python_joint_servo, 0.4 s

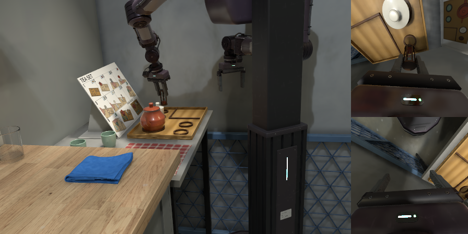R joints -4 1 -14 100 1 -95 14, 422 -138 131, 0 0 -100, 0 100 0, 110. L joints 65 22 -92 47 -54 -1 54, 603 153 107, 11 -21 -97, 86 51 -1, 35. Torso joints 929. Base. Camera -1028 701 515, 89 -33 -30, -37 -93 -7
right.servo_j([-0.072, 0.021, -0.249, 1.737, 0.010, -1.660, 0.240])
right.gripper.move(0.110)
left.servo_j([1.127, 0.376, -1.607, 0.816, -0.946, -0.014, 0.934])
left.gripper.move(0.035)
torso.move(0.929)
base.move(0.000, 0.000, 0.000)

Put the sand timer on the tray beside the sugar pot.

right.servo_j([-0.071, 0.020, -0.248, 1.736, 0.010, -1.660, 0.239])
left.servo_j([1.118, 0.357, -1.603, 0.800, -0.933, -0.026, 0.948])
left.gripper.move(0.000)
